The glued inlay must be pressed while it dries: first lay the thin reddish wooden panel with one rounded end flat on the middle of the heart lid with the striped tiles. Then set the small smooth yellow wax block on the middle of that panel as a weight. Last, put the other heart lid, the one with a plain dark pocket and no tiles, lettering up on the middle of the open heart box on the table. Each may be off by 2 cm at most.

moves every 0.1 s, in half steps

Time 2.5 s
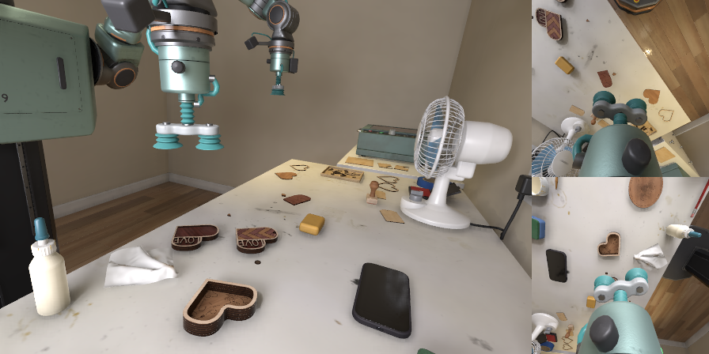C516 R480514331504600504400504493040e404430333 L508497452501600500482501598040e438417438

hold
L505506497499494498500
L510518494498486493500
L517536490496472484500
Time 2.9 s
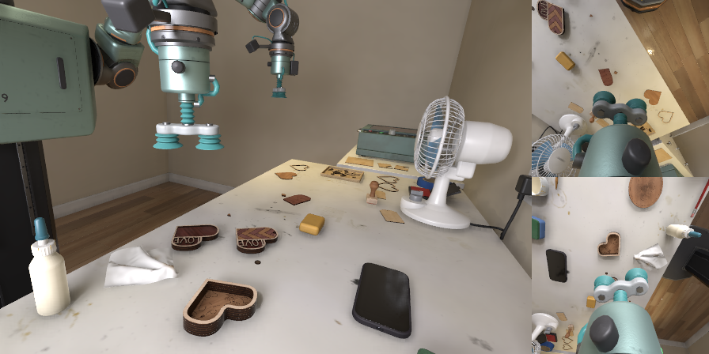C516 R480514331504600504400504493040e404430333 L510500451505600498474503597040e438417437

L522554487493456478500
L522562487489444472500
L520564487485440469500
L517562490481438468500
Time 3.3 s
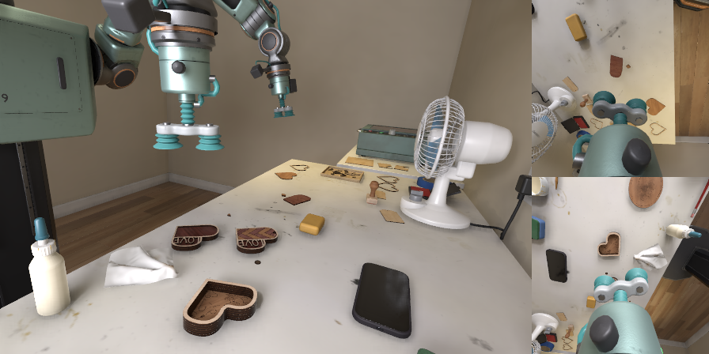C516 R480514331504600504400504493040e404430333 L515513448525597495441519578040e439420433

L513560489476438471500
L513560491474436475500
L513560491471436478500
L513560491469436484500
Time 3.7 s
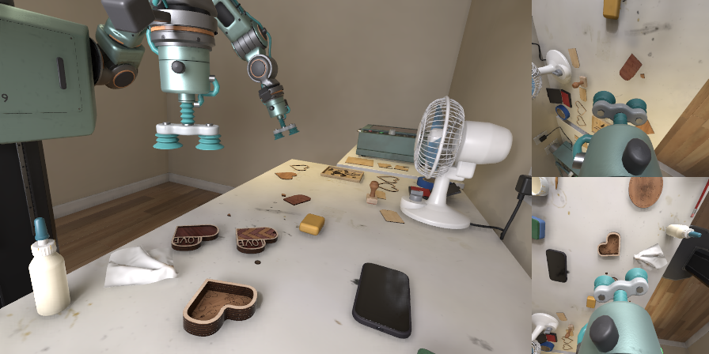C516 R480514331504600504400504493040e404430333 L518525446544589493418543538040e442423431

L513562491467436492500
L515562489466438497500
L515562489465438501500
L515564491466436506500
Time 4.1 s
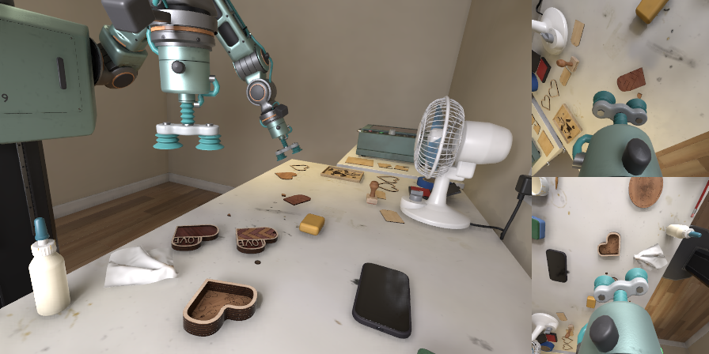C516 R480514331504600504400504493040e404430333 L521539444548587492413547486040e450430434

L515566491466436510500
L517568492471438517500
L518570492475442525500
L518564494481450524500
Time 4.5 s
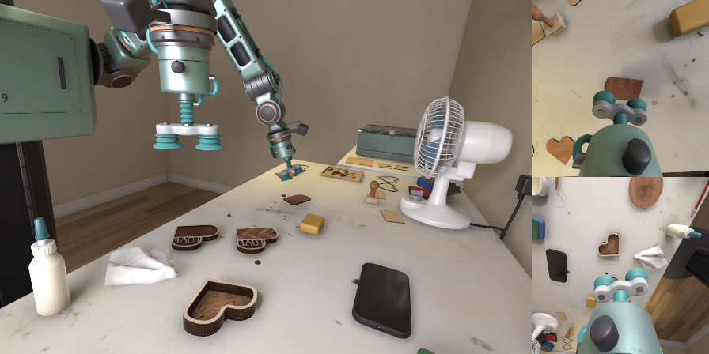C516 R480514331504600504400505493040e404430333 L524552442541591493422531445040e460439438

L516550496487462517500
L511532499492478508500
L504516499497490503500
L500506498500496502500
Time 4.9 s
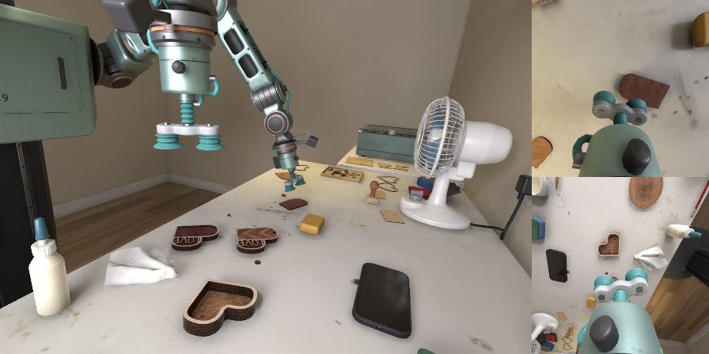C516 R481514331504600504400504493040e404430333 L527560442533594495432520429040e465446441

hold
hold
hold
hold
